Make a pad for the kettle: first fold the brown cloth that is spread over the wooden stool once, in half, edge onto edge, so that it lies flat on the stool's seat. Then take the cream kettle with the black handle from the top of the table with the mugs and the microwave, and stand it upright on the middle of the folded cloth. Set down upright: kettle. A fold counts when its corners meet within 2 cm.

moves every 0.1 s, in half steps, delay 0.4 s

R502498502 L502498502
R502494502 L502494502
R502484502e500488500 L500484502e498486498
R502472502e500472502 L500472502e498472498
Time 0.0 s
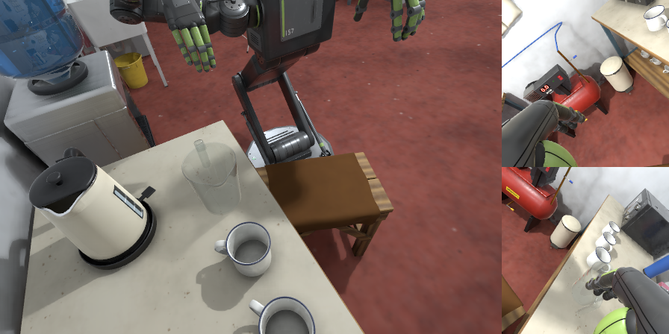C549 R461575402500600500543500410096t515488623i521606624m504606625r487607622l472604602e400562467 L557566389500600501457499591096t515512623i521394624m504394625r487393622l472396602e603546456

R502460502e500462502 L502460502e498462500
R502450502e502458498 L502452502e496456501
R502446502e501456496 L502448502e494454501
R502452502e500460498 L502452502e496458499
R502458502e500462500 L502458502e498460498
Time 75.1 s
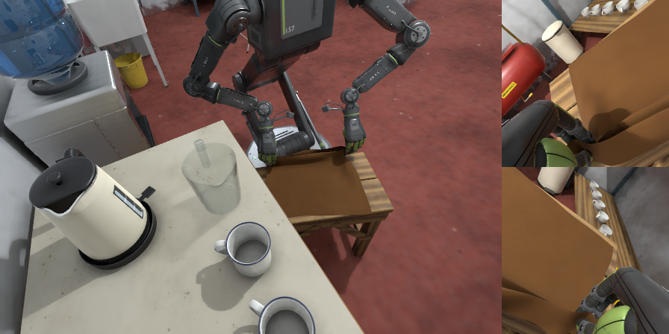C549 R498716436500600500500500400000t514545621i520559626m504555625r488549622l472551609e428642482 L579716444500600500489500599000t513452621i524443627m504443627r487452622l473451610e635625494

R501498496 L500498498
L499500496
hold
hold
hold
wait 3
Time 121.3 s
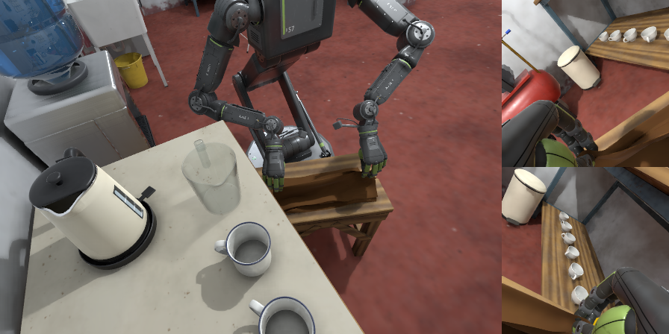C549 R502697386495597476496476403000t517541623i521555626m505555625r488548621l473550610e437646456 L580697395501599487490513599000t513457622i522446626m504445625r488452622l472449609e627617473

R507478450471496519500 L507474446490500500500
R507480448471496517500e522500474 L507478446490500500500
R506492452474500513500 L508488452489500498500
R505504459479502508500 L507502458491500497500
R503522471486504501500 L505522471494500499500l500501500
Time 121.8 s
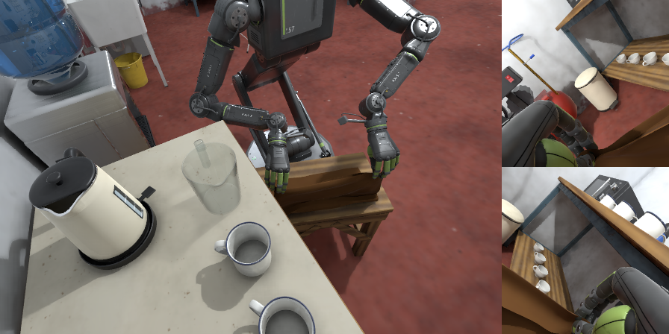C549 R503682372485586451506451413000t517541623i521555626m505555625r488548621l473550610e439646450 L581682381503596473490527596000t513457622i522446626m504445625r488452622l472449609e627612469

R501534482491506494500 L505534483494500499500
R499542492496506489500 L503542493
R498542498498506488500 L502542500
R497540505500506488500 L501538506502500502500
R498534511502504489500 L502534510e488512500
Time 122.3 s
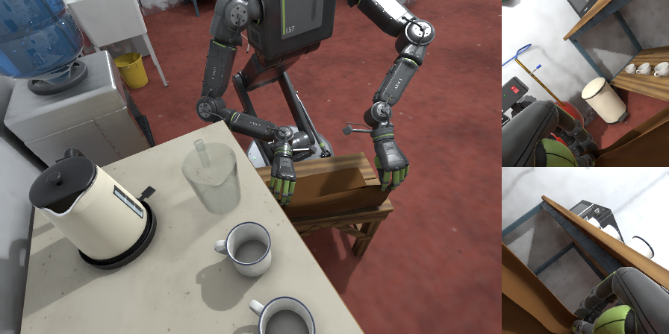C549 R505681359477571434512435425000t518542623i521555626m505555625r488548621l473550610e446648446 L583681368504594465490535593000t513457622i522446626m504445625r488452622l472450609e620614465

R498524511503502491500 L500528510502500500500
R497516509501502494500 L502518510502500500500
R499508504 L501508506
hold
hold
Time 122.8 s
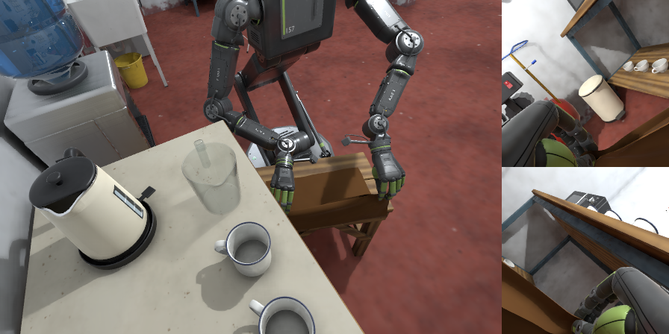C549 R505692359481573434501433426000t518542623i521555626m505555625r488548621l473550610e451650448 L583692367503594465490535593000t513457622i522446626m504445625r488452622l472450609e615620465

hold
hold
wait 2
L502498502
hold
hold
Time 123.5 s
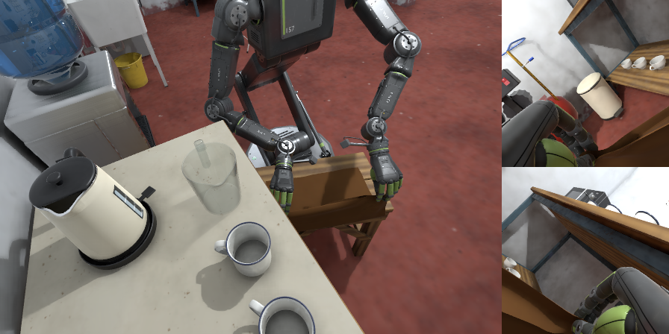C549 R505695360482573434499433426000t517542623i521555626m505555625r488548621l473550610e452651449 L582695368503594466490534593000t513457622i522446626m504445625r488452622l472450609e614622465

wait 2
R498494521509500496500 L500494522506500501500
R495492540521500492500e468492512 L498492543512500500500
R493490554527498491500 L496492558514500501500
R493492560531498490500 L494496566516500501500
R491500563535498490500 L494502568516500501500e533482516
R493510560535498490500 L495512564517500503500
R494520556533498490500 L495522560519500503500
R493528554533498490500 L494530558518502501500
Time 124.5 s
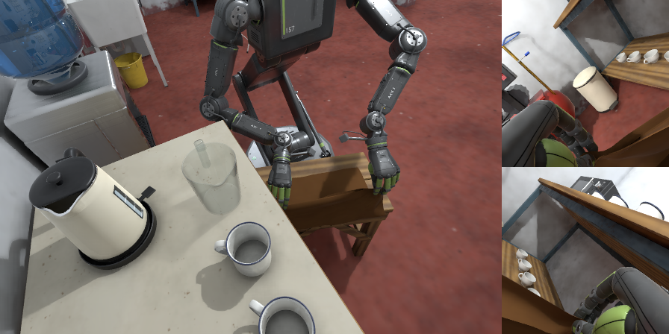C549 R504694367487582445496444417000t517542623i521555626m505555625r488548621l473550610e446650452 L582694376503596473490527596000t513457622i522446626m504445625r488452622l472450609e620619468

R492534548531498492500e478488502 L495536552516502501500
R495538541530500495500 L496540543517500503500
R496542535528502497500 L497544537519500503500
R497544531528502497500 L498546533518500501500e488506492
R496544525524500498500 L499546527516500501500e484506491
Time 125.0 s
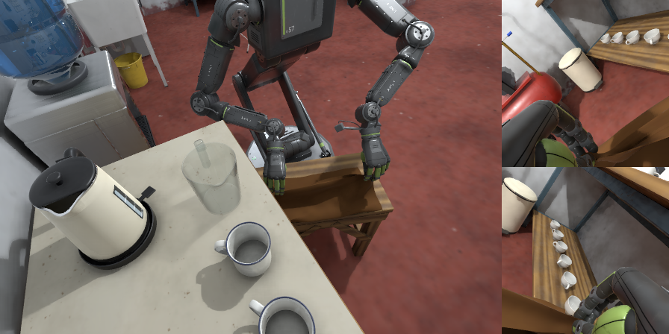C549 R502699384496596473494473404000t518542623i521555626m505555625r488548621l473550610e438647456 L580699394501599489490511599000t513457622i522446626m504445625r488452622l472450609e626618472

R497542519520500498500 L499542518514500501500e482510493
R498536513518500499500 L499538514513500502500e482510493
R499530508514500499500 L500532510508500501500e484508493
R499524506510500500500 L499522506506500501500e486506492
R501516506508500499500 L501516504506500501500
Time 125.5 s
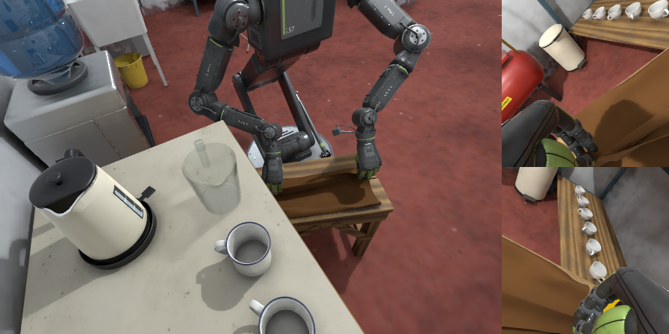C549 R501712395500600499492499400000t518542623i521555626m505555625r488548621l473550610e437646456 L579711404499600505490495599000t513457622i522446626m504445625r488452622l472450609e623620472

R501506504 L501508504
hold
hold
hold
R500500502
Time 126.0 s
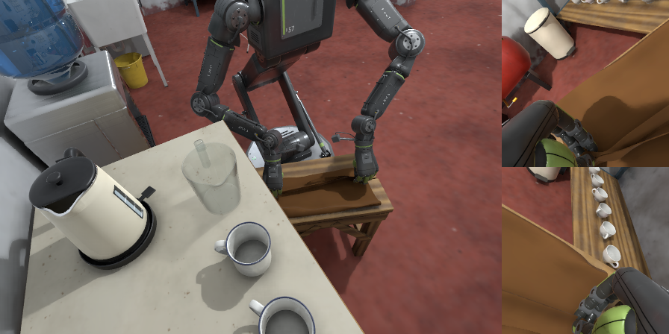C549 R501720397501599512493512401000t518542623i521555626m505555625r488548621l473550610e439647455 L579720407498599514490486598000t513457622i522446626m504445625r488452622l472450609e619622470

R499504506500494500500 L501506506
R498508513500490500500 L501512508
R498510513500492500500 L502512510498500498500
R498510511 L502510510
R499508508 L503510508500500500500
R499508508 L505510505
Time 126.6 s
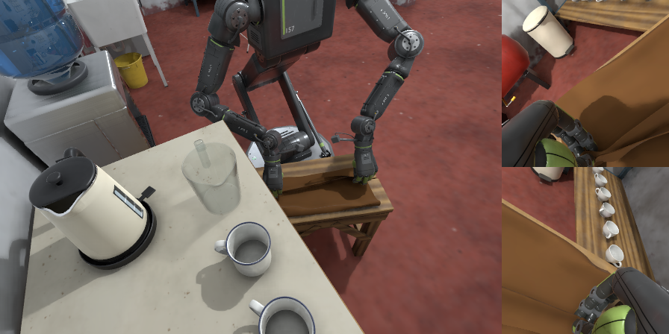C549 R501721398501599512495513401000t518542623i521555626m505555625r488548621l473550610e439647455 L578721407498599514490485598000t513457622i522446626m504445625r488452622l472450609e619623470

hold
Rm499488494 Lm501511495
R497506507500500502500
hold
Rl500499500
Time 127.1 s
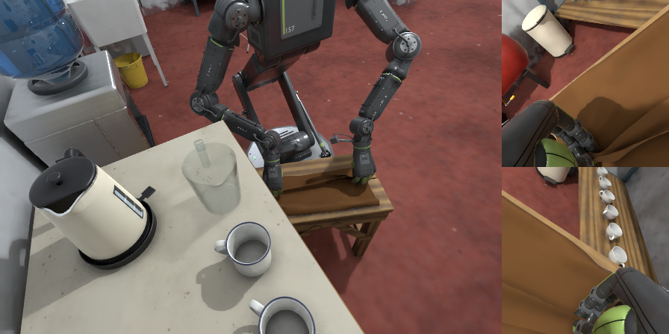C549 R501722400501599512498512401000t518542623i521556626m505555626r488548621l473550610e438647456 L578723409498599514490486599000t513456622i522446626m504445625r488452622l472450609e618625471

Rm502490495
hold
R499504504 L502502502
R497504509 L503504506
R497504515 L502504512
R496504525 L502502524
R496502535 L502502536
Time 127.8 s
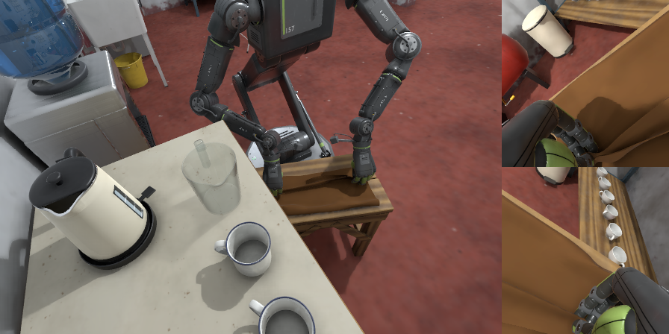C549 R501722400501599512498512401000t518542623i521555626m504553625r488548621l473550610e438647456 L578723409498599514490486599000t513456622i522446626m504445625r488452622l472450609e618625471

R498502545 L502502544
R497502551 L501500549
R495500554 L501500553
R496500556 L500500555
R496500556 L500500555
